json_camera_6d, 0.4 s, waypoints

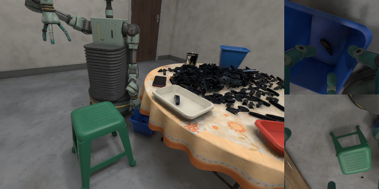R -543 -345 822, -5 87 48, 98 15 -15, 142, tips 0 -82 147, 71 41 147, -71 41 147. L -37 151 1133, 17 82 54, -88 37 -29, 62, tips 0 39 147, 33 -19 146, -33 -19 147. Camera 900, 5 -87 -48
{"right": {"position": [-0.543, -0.345, 0.822], "rotation": [0.205, -0.466, 0.861, 0.977, 0.146, -0.154], "gripper": 0.142, "thumb": [0.000, -0.082, 0.147], "index": [0.071, 0.041, 0.147], "middle": [-0.071, 0.041, 0.147]}, "left": {"position": [-0.037, 0.151, 1.133], "rotation": [0.446, 0.425, -0.788, -0.879, 0.375, -0.295], "gripper": 0.062, "thumb": [0.000, 0.039, 0.147], "index": [0.033, -0.019, 0.146], "middle": [-0.033, -0.019, 0.147]}}

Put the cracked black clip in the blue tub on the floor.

{"right": {"position": [-0.543, -0.345, 0.822], "rotation": [0.205, -0.464, 0.862, 0.977, 0.146, -0.154], "gripper": 0.142, "thumb": [0.000, -0.082, 0.147], "index": [0.071, 0.041, 0.147], "middle": [-0.071, 0.041, 0.147]}, "left": {"position": [-0.038, 0.147, 1.127], "rotation": [0.447, 0.429, -0.785, -0.878, 0.380, -0.292], "gripper": 0.061, "thumb": [0.000, 0.039, 0.147], "index": [0.033, -0.020, 0.146], "middle": [-0.033, -0.020, 0.147]}}
